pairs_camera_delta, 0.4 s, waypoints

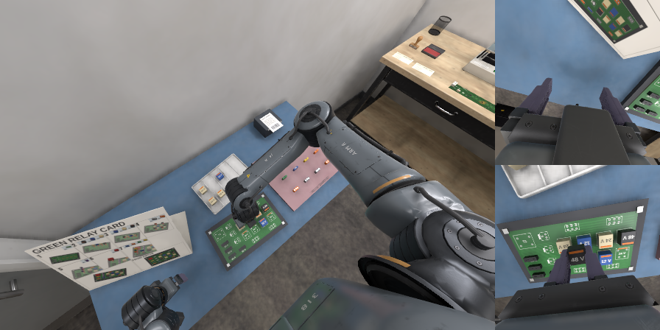R -6 233 767, -1 43 90, 80 -53 26, 30. L -269 450 646, 0 44 90, 68 -66 32, 94. Base. Camera 1738, 0 -43 -90

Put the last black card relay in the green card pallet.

R: position x=+1 y=+62 z=+1 rotation rx=+0.1 ry=+0.7 rz=+1.3 grip=-9 | L: position x=+0 y=+0 z=+0 | base forward=+0 left=+0 turn_left=+0.0
